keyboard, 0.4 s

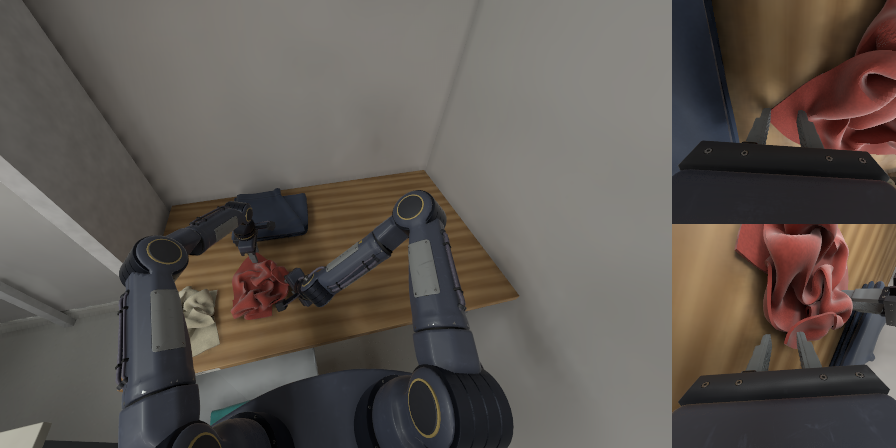R -147 774 415, -45 76 46, -53 -65 55, 34. L -302 784 547, 0 100 0, 13 0 -99, 36. Base. Head -12 48. Camera 1602, 0 74 67, 100 0 0

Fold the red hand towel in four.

R> a7 w11 x4 L> f3
